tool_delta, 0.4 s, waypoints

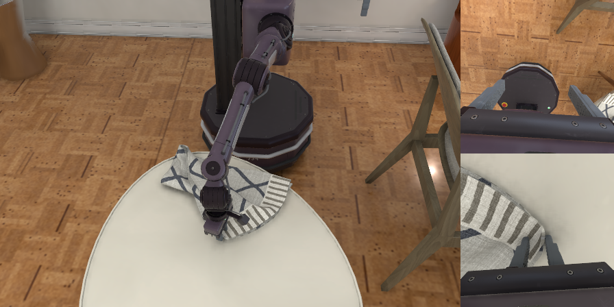R -66 1122 753, 4 99 10, -38 11 -92, 27. L 444 724 1434, 0 100 0, -11 0 -99, 110. Camera 1489, -2 71 70, 100 3 0

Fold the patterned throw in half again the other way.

R500497503499500500485 L500500500500500500500
